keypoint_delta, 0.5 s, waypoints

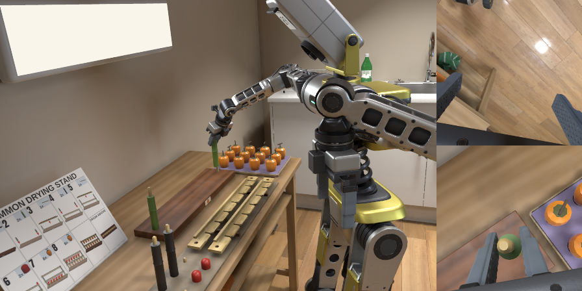R -71 529 1668, -39 82 41, 73 0 68, 25. L 189 357 658, 0 100 0, 10 0 -99, 110. Base. Camera 1489, -3 31 95, 100 9 0

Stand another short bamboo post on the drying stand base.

R503525512518500518483500485 L500500500 B500500500
